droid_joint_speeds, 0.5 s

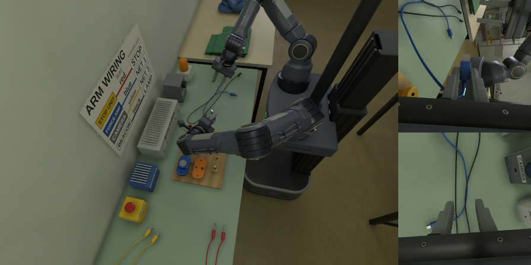R joints 18 47 62 114 102 -62 6, 444 -35 163, 31 13 -94, 93 -26 27, 33. L joints 42 48 27 88 19 83 128, 423 185 163, -29 -90 -31, -32 -22 92, 15. Torso joints 505. Base. Camera 290 758 982, 19 -49 -85, -97 -22 -8

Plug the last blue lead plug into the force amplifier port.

[-0.16, -0.01, -0.17, 0.01, 0.12, -0.18, 1.01, 0.75, 0.00, 0.00, 0.00, 0.00, 0.00, 0.00, 0.00, 1.00, 0.002, 0.000, 0.000, 0.000]
